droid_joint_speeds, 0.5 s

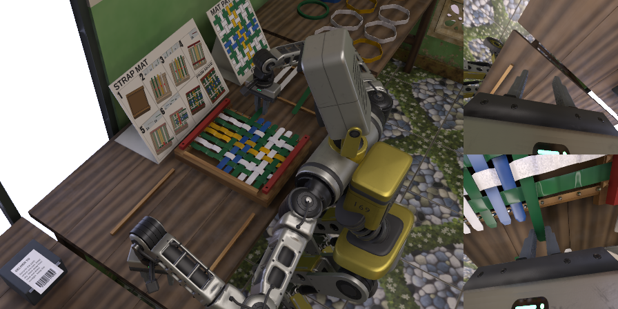R joints 91 45 -82 111 -86 98 -26, 409 -166 49, 0 1 -100, 100 3 0, 18. L joints 107 104 -82 104 92 -115 -62, 257 537 106, 0 0 -100, 88 48 0, 50. Torso joints 233. Base. Camera -202 878 1206, 38 -53 -76, -82 -58 0

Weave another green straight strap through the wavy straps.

[0.00, -0.07, 0.00, -0.02, 0.00, 0.00, 0.06, 0.87, 0.00, 0.00, 0.00, 0.00, 0.00, 0.00, 0.00, 0.55, 0.000, 0.000, 0.000, 0.000]
